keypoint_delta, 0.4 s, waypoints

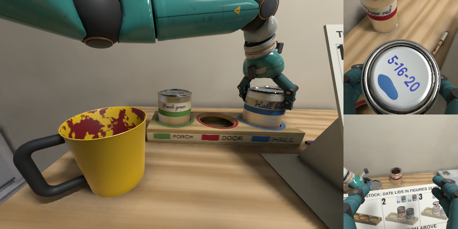R 427 -148 121, 13 34 93, 99 -1 -13, 112, tips 0 -65 145, 12 64 146, -12 64 147. L 279 99 365, 48 84 24, 45 -1 -89, 94, tips 0 56 146, 12 -54 147, -12 -55 147. Base. Head 28 22. Camera 214, 0 38 93, 100 0 0

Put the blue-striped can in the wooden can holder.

R500499500496500501505500499t500500500i500500500m500501500 L498510498493500513507500487t500471499i500525499m500527499 B500500500 E499500
